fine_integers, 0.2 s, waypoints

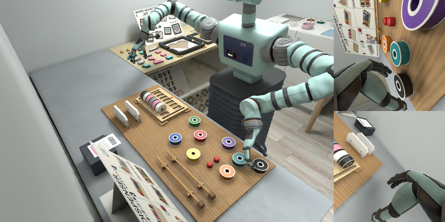R 492 -383 182, 0 0 -100, 100 0 0, 68, tips 13 -1 105, 20 80 105, 6 79 105. L 477 424 47, -6 70 -71, -100 -9 0, 68, tips 12 1 105, 20 -79 106, 6 -80 105. Base. Camera 1026 655 704, -44 -65 -62, -80 59 -6
49154,-38259,18225,-22214,-22210,4,6776,1266,-84,10471,2047,7964,10547,559,7940,10545,47660,42388,4746,-18487,16909,7620,6751,1244,79,10454,2021,-7893,10553,566,-7970,10532,0,0,0

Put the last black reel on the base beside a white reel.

49192,-38298,18195,-22285,-22188,45,6751,1275,12,10476,2043,7979,10545,561,7995,10544,47579,42964,2631,-18486,16915,7632,5885,1247,-747,10555,2020,-7569,10552,565,-7538,10532,-26,14,-4
